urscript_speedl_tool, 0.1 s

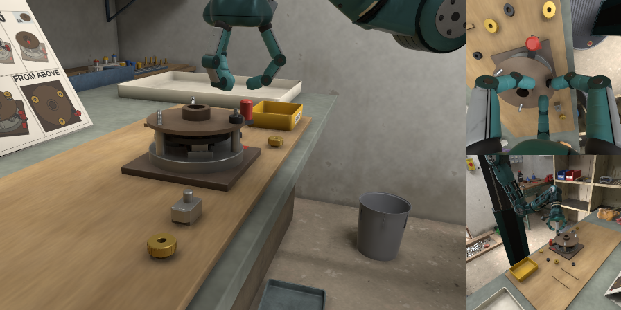R 7 104 593, 0 100 1, 43 1 -90, 30, tips 0 -24 136, 20 12 136, -20 12 136. Base. Camera 237, 1 34 94, 100 -2 0

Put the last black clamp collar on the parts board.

speedl(in_tool([-0.025, 0.062, 0.041, 0.00, 0.00, 0.00]), a=5)
rq_move(202)
set_thumb([0.000, 0.000, 0.000])
set_index([0.000, 0.000, 0.000])
set_middle([0.000, 0.000, 0.000])
set_base([0.000, 0.000, 0.00])
